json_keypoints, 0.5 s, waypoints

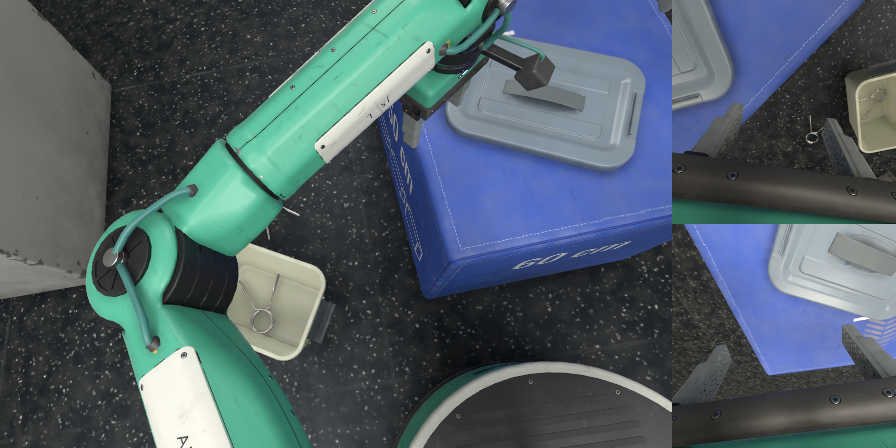R 691 -246 598, 33 -4 -94, 1 100 -4, 110. L 629 111 532, -1 1 -100, -59 81 1, 79. Camera 334 241 1006, 33 5 -94, -15 -98 -10
{"right": {"points": [651.3, -241.0, 710.5, 691.1, -311.2, 600.4, 691.8, -181.3, 594.6]}, "left": {"points": [630.3, 110.0, 652.0, 600.2, 151.1, 532.6, 658.1, 70.9, 531.4]}}

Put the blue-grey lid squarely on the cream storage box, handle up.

{"right": {"points": [641.9, -282.2, 702.2, 694.0, -353.2, 598.0, 695.3, -223.4, 591.3]}, "left": {"points": [671.8, -2.2, 626.2, 637.8, 30.3, 506.4, 706.3, -32.7, 506.0]}}
